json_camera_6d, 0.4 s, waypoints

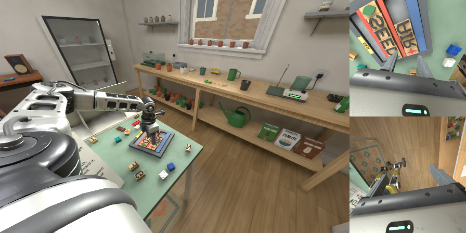R 439 167 -3, 0 81 59, 77 38 -52, 110. L -129 121 634, -4 82 56, 57 49 -67, 50. Base. Head 40 36. Camera 1374, 0 -81 -59
{"right": {"position": [0.439, 0.167, -0.003], "rotation": [0.644, -0.450, 0.619, 0.765, 0.379, -0.521], "gripper": 0.110}, "left": {"position": [-0.129, 0.121, 0.634], "rotation": [0.823, -0.289, 0.488, 0.566, 0.486, -0.666], "gripper": 0.050}, "base": [0.000, 0.000, 0.000], "head": [0.698, 0.629]}

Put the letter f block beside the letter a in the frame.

{"right": {"position": [0.440, 0.167, -0.004], "rotation": [0.644, -0.450, 0.619, 0.765, 0.378, -0.521], "gripper": 0.110}, "left": {"position": [-0.169, 0.163, 0.577], "rotation": [0.981, 0.188, -0.052, -0.154, 0.583, -0.798], "gripper": 0.050}, "base": [0.000, 0.000, 0.000], "head": [0.698, 0.629]}
